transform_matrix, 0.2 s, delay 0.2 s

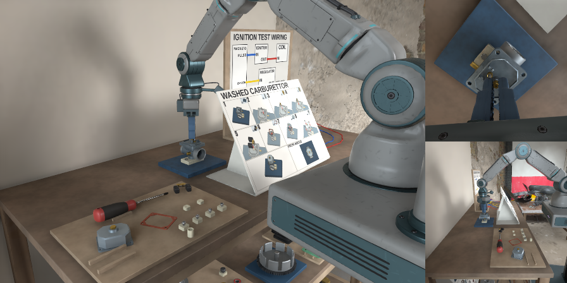R 655 65 108, 0 0 -100, -82 57 0, 6. Base. Camera -223 633 407, 77 -57 -30, -60 -80 0
matrix: -0.566 -0.824 0.000 0.655 -0.824 0.566 0.004 0.065 -0.003 0.002 -1.000 0.108; gripper: 0.006
base: 0.000 0.000 0.000

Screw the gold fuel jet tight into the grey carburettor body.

matrix: -0.805 -0.594 0.001 0.655 -0.594 0.805 0.003 0.066 -0.002 0.002 -1.000 0.108; gripper: 0.021
